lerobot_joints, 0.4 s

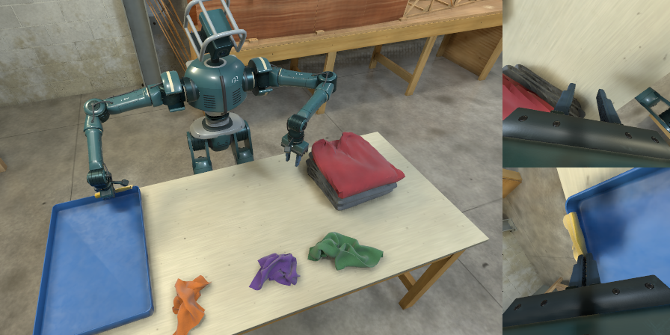R joints 84 88 -110 84 -89 92 -92, 251 -576 897, -47 1 -88, 88 -2 -47, 3. L joints 100 50 -104 106 -85 83 -6, 446 221 1007, 0 1 -100, -87 -49 0, 40. Torso joints 446. Base. Camera 1317 -288 1938, -67 24 -70, 34 94 0
{"right_j1.pos": 83.7, "right_j2.pos": 87.9, "right_j3.pos": -109.6, "right_j4.pos": 84.3, "right_j5.pos": -89.0, "right_j6.pos": 92.0, "right_j7.pos": -92.4, "right_grip.pos": 3, "left_j1.pos": 100.1, "left_j2.pos": 49.9, "left_j3.pos": -103.9, "left_j4.pos": 106.4, "left_j5.pos": -85.4, "left_j6.pos": 82.7, "left_j7.pos": -5.6, "left_grip.pos": 37, "t1.pos": 445.8, "forward.pos": 0.0, "left.pos": 0.0, "turn_left.pos": 0.0}

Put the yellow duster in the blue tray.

{"right_j1.pos": 79.1, "right_j2.pos": 75.0, "right_j3.pos": -110.8, "right_j4.pos": 68.7, "right_j5.pos": -84.0, "right_j6.pos": 91.7, "right_j7.pos": -95.9, "right_grip.pos": 0, "left_j1.pos": 100.1, "left_j2.pos": 49.9, "left_j3.pos": -103.9, "left_j4.pos": 106.3, "left_j5.pos": -85.4, "left_j6.pos": 82.7, "left_j7.pos": -5.7, "left_grip.pos": 37, "t1.pos": 445.8, "forward.pos": 0.0, "left.pos": -0.2, "turn_left.pos": 0.0}
